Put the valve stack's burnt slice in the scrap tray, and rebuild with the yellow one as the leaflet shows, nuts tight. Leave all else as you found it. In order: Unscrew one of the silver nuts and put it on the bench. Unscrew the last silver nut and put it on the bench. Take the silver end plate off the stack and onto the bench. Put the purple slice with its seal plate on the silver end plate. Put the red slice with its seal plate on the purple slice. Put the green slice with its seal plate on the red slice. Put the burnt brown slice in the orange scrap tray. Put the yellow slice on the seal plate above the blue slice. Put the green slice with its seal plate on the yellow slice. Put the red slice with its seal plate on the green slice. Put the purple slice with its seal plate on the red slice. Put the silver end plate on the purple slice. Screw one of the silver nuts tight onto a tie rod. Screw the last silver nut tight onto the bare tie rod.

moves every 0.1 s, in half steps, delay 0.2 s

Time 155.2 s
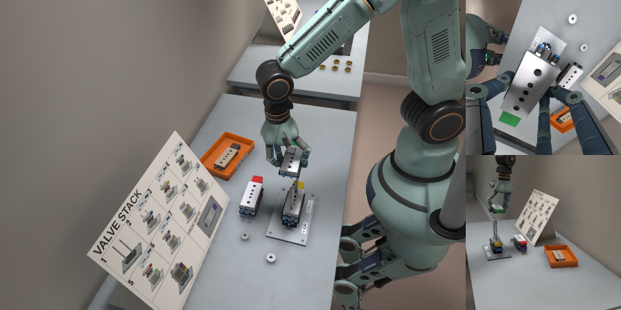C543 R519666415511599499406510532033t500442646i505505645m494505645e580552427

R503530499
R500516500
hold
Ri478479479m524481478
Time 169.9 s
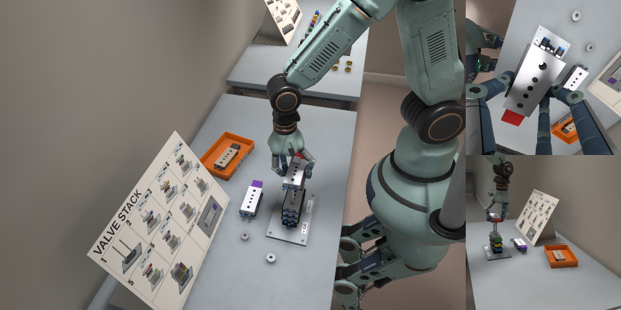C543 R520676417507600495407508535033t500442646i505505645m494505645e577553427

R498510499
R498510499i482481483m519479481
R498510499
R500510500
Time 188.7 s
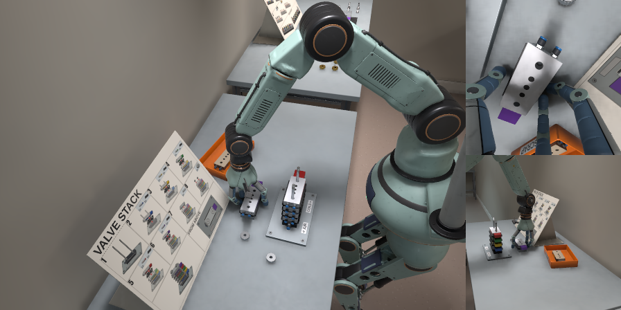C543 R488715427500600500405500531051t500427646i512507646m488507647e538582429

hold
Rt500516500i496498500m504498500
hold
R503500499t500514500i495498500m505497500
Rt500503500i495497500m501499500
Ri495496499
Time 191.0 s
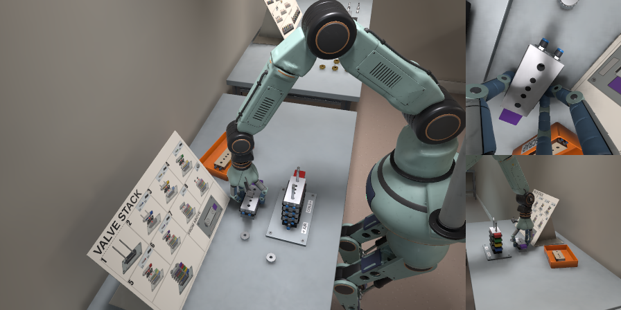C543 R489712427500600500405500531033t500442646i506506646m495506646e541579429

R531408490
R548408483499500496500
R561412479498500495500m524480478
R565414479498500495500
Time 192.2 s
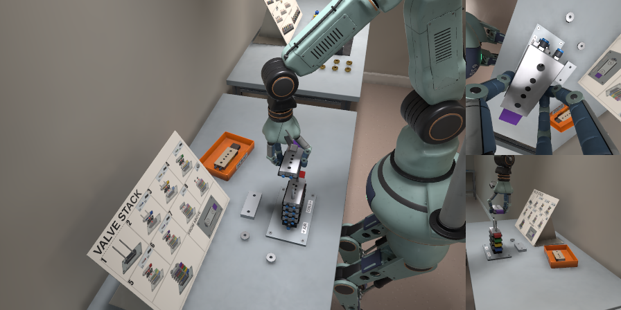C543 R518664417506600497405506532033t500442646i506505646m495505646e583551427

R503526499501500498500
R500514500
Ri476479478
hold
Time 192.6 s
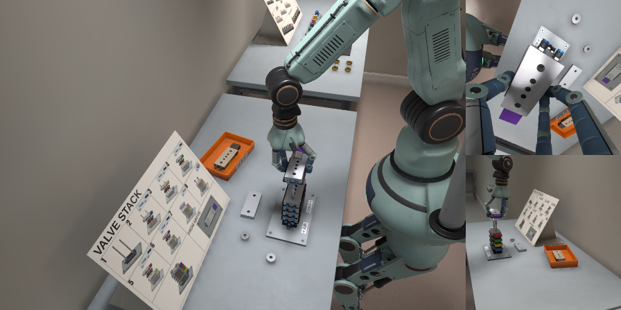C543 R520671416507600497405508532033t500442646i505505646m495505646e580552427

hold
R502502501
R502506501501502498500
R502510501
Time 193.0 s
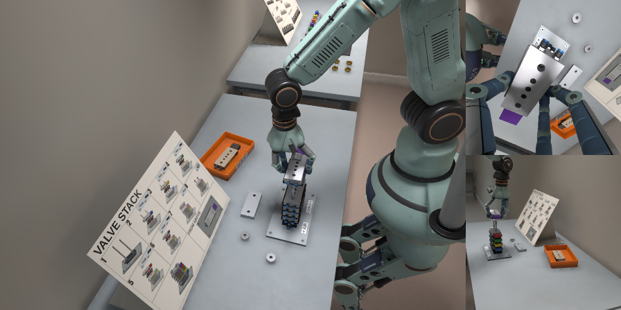C543 R520671416507600497405508532033t500442646i506505646m495505646e580552427

R500510500
R500510500502500501500i477480478m522480479
R500508500
R500508500
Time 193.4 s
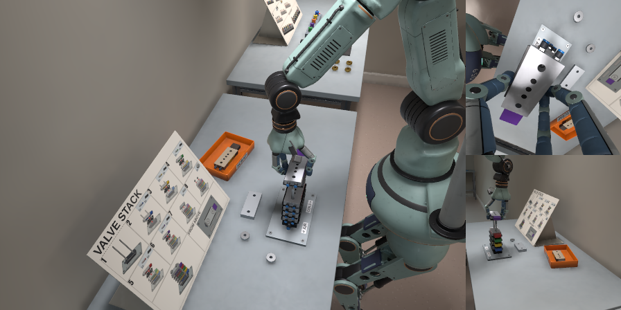C543 R520673416508600498406508533033t500442646i506505646m495505646e578552427

R500510500
R500510500
R500510500m521479480
R500510500
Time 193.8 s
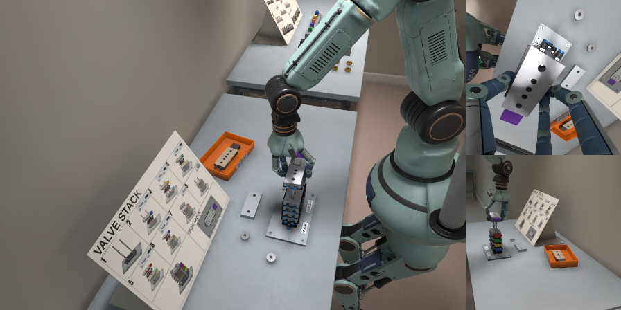C543 R520676416508600499406508533033t500442646i506505646m495505646e576553426

R500510500
R500510500
R500510500
R500508500
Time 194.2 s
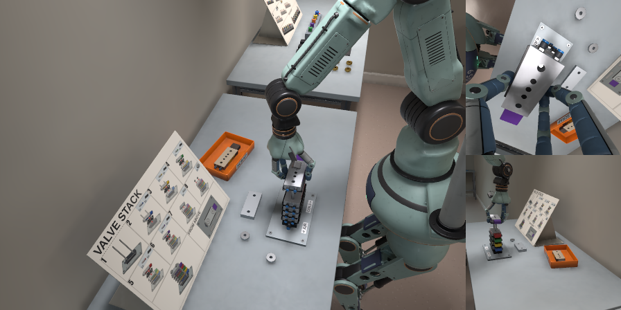C543 R520678416508600499406508533033t500442646i505505646m495505646e575554426

R500508500
R502510501i478479479m521479481
R502510501
R500506500
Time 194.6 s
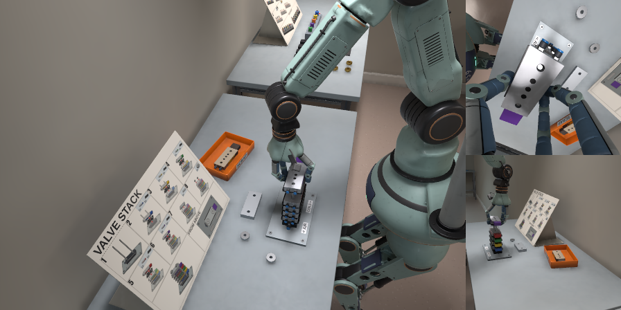C543 R520680416507600499406508533033t500441646i505505646m495505646e573554426

hold
hold
R502510501502500505500
R503522499503500510500
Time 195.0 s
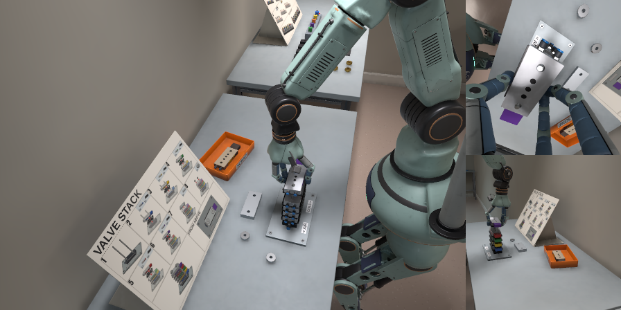C543 R520681416508600499406508533033t500441646i506505646m495505646e573555426

R503526499502500507500m519479481
R503526499
R503522499
R502516501
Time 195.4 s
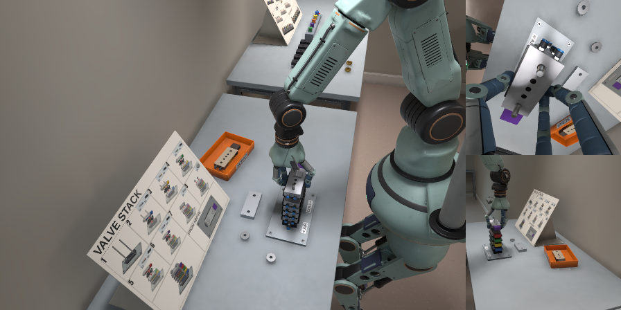C543 R520686416503600500405503533033t500441646i506505646m495504646e571556425

hold
Ri479480480
hold
hold
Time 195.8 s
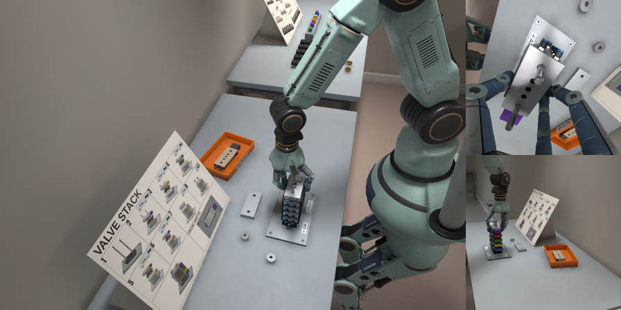C543 R520689416503600500406503533033t500441646i506505646m495504646e569556425

Rt500488499i507504500m493504500
Rt500484498
R503502499t500482497
Rt500492498i508504500m492504500
Rt500504501i503501501m497501501
Rt500508502i499499501m501499501
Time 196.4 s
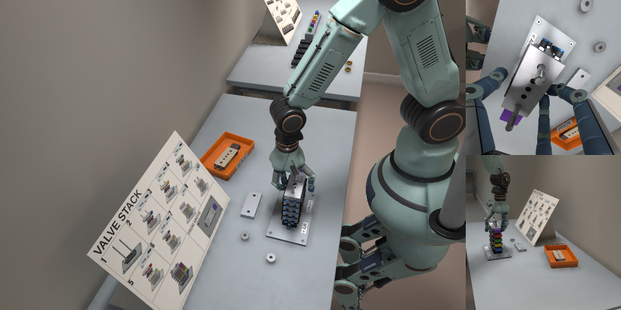C543 R520689416503600500406503533053t500425644i512508646m489508646e569557425

Rt500509502i497498501
Rt500507501i497498500m502498500
Rt500505501
Ri499498500
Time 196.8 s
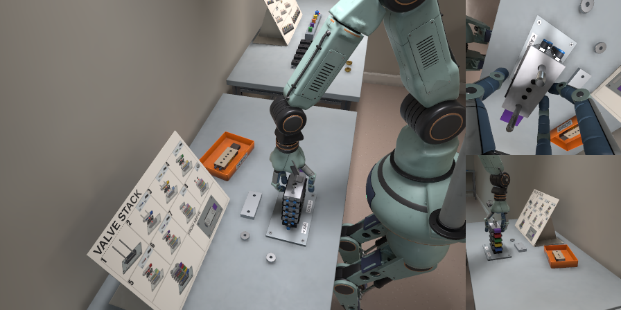C543 R520689416503600500406503533048t500433646i512508647m488508647e569557425

Ri499497499m501498499
Ri498496499m502497499
R500500500i498496498m502496499
R497492501502500501500
R497480501
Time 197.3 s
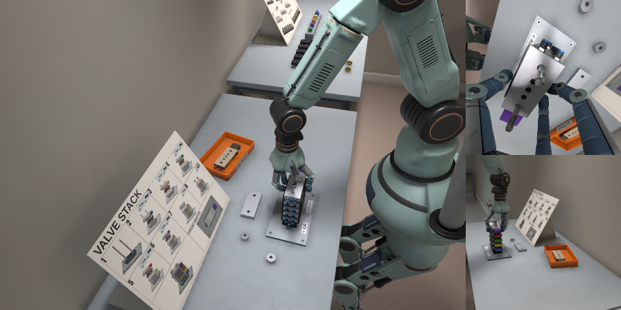C543 R520689416503600500406503533043t500437647i511506646m489506646e569557425

R498458499i498498499
R498440499i499500500m501500500
R495430502t500501500i501502501m499502501
R488432504
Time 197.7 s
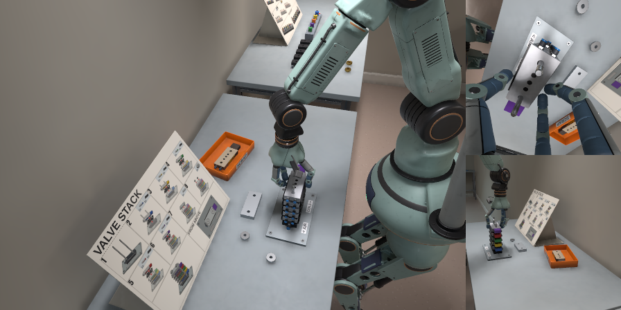C543 R520680416502600501405502533041t500437647i510504645m490504646e575554426

R482456504500502500500
R486486503m499501500
R493500502500500500500
hold
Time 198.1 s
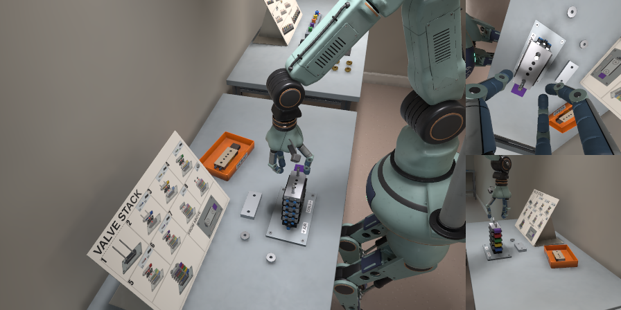C543 R517671417502600501406502533042t500438647i511506646m489506647e580552427

hold
R486502503
R467504509
R441512515499500502500
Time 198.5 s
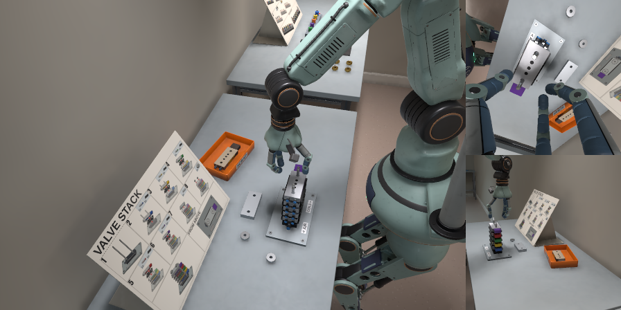C543 R516671417502600501406502533043t500438647i511506646m489507647e579552427

R422522521
R415540525499498502500
R418558522
R432576518
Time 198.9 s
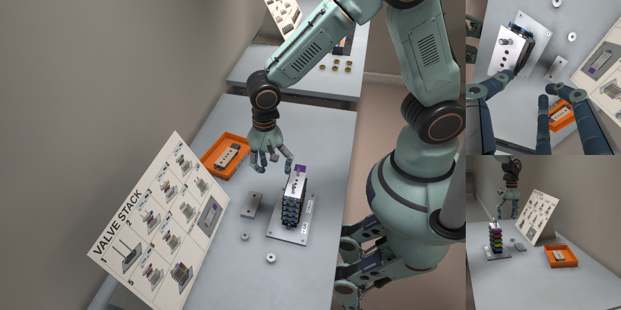C543 R501676422502600500405502532043t500438647i511506646m489507647e566558427

R451586512501500504500
R469590508
R483586505
R493564502
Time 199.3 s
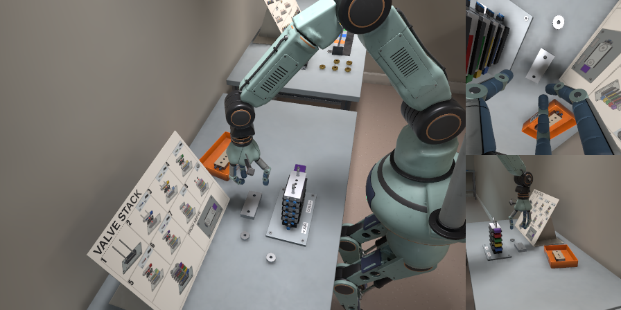C543 R489696425501600500405501532043t500438647i511506646m489507647e550570428

R500542500
R503520499
hold
R500500500
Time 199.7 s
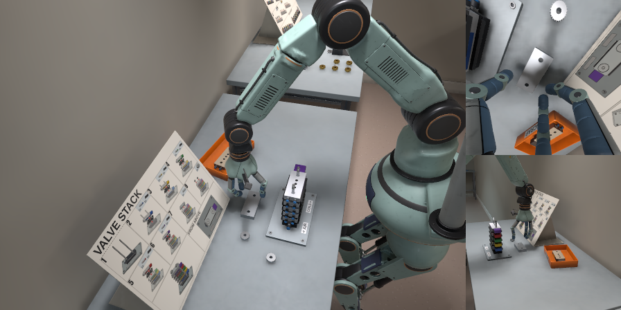C543 R488704425500600500405500532043t500438647i511506646m489507647e544575428

hold
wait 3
R498510499
R498524499498498499500
R498540499
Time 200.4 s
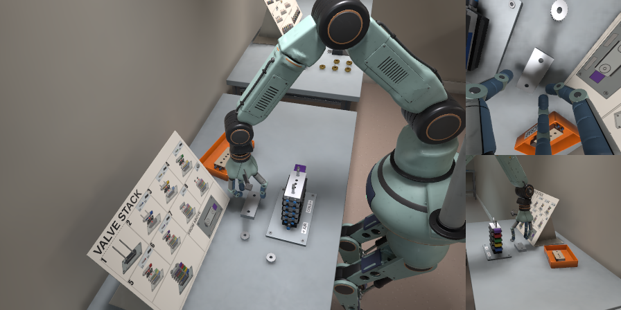C543 R488704425500600500405500532043t500438647i511506646m489507647e544576428

R500548500
R500542500
R500530500
R500522500
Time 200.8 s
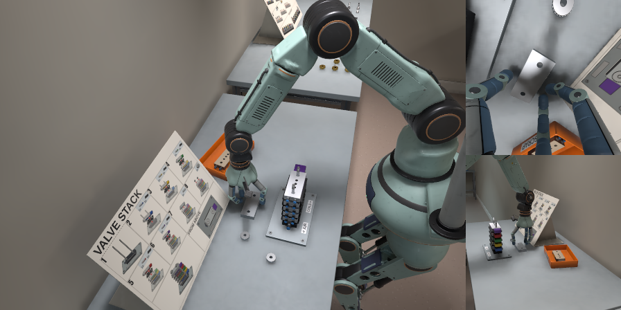C543 R488713425500600500405500531043t500438647i511506646m489507647e539581428

R500518500
hold
hold
hold
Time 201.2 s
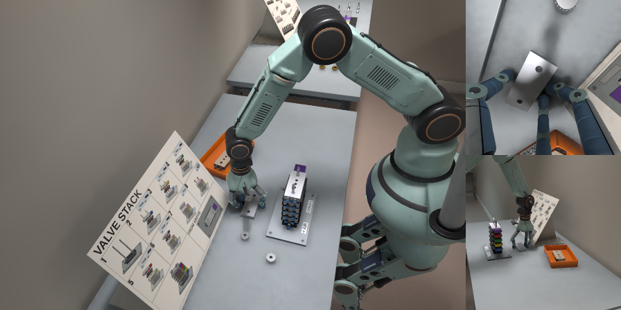C543 R488717425500600500405500531043t500438647i511506646m489507647e537584428

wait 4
Rt500510500i496498500m504497500
R502500501502502501500
Rt500508500i496498500m505497500
Rt500500499i496498500m505497500
